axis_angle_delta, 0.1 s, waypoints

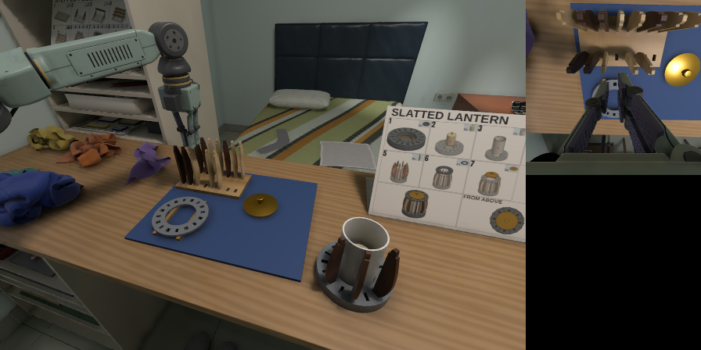R 792 -1 970, -1 0 -100, -10 -100 0, 13. Base. Camera 232 -313 1265, 81 16 -57, 17 -98 -2

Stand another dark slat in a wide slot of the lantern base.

position: 2.3 4.0 -0.8; rotation: 0.58 -0.47 -0.66 0.8
base: 0.0 0.0 0.0
